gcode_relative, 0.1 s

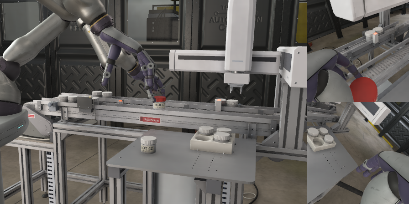R 589 -169 280, 0 0 -100, 99 16 0, 106, tips 16 -12 136, 28 115 137, 5 116 138, -18 116 134. L 645 325 150, 37 -19 -91, -50 -86 -3, 22, tips 16 -19 137, 25 -83 138, 6 -32 79, -11 -28 70. Camera 723 -1013 378, -7 98 -18, 100 7 1

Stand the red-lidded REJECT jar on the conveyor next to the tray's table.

T2 G91 G1 X-1.0 Y20.4 Z-0.9 A0.0 B0.0 C0.5 S6.8
